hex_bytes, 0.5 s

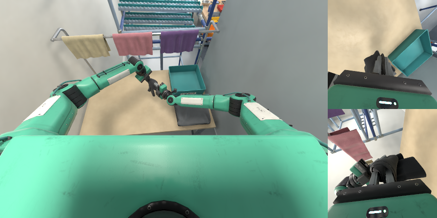R -78 632 542, -68 7 73, -3 99 -13, 17. L -116 649 590, 25 94 23, 69 -34 64, 7. Base. Head 0 62. Camera 900, 0 89 47, 100 0 0

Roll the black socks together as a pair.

800800800800800800D868198117EA8027F97FDFFF800800800800800
